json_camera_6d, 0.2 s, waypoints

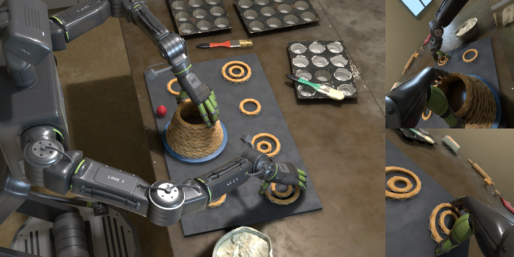R 266 173 1754, 3 62 78, 94 -27 19, 96, tips 15 -17 121, 21 107 123, 4 108 124, -12 106 121, -28 102 104. L 7 -47 1786, 3 65 76, -72 -51 46, 96, tips 15 20 118, 21 -112 121, 4 -113 123, -13 -109 120, -28 -98 106. Base. Camera 2288, 0 -63 -77
{"right": {"position": [0.266, 0.173, 1.754], "rotation": [-0.329, -0.734, 0.594, 0.944, -0.273, 0.185], "gripper": 0.096, "thumb": [0.015, -0.017, 0.121], "index": [0.021, 0.107, 0.123], "middle": [0.004, 0.108, 0.124], "ring": [-0.012, 0.106, 0.121], "little": [-0.028, 0.102, 0.104]}, "left": {"position": [0.007, -0.047, 1.786], "rotation": [-0.690, 0.560, -0.460, -0.724, -0.510, 0.465], "gripper": 0.096, "thumb": [0.015, 0.020, 0.118], "index": [0.021, -0.112, 0.121], "middle": [0.004, -0.113, 0.123], "ring": [-0.013, -0.109, 0.120], "little": [-0.028, -0.098, 0.106]}, "base": [0.000, 0.000, 0.000]}

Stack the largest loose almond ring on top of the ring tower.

{"right": {"position": [0.265, 0.174, 1.755], "rotation": [-0.329, -0.733, 0.595, 0.944, -0.271, 0.188], "gripper": 0.093, "thumb": [0.015, -0.009, 0.124], "index": [0.021, 0.103, 0.124], "middle": [0.004, 0.109, 0.124], "ring": [-0.012, 0.103, 0.122], "little": [-0.028, 0.101, 0.105]}, "left": {"position": [0.006, -0.046, 1.787], "rotation": [-0.689, 0.560, -0.459, -0.724, -0.515, 0.459], "gripper": 0.096, "thumb": [0.016, 0.033, 0.110], "index": [0.021, -0.128, 0.108], "middle": [0.004, -0.129, 0.110], "ring": [-0.013, -0.127, 0.108], "little": [-0.029, -0.120, 0.090]}, "base": [0.000, 0.000, 0.000]}
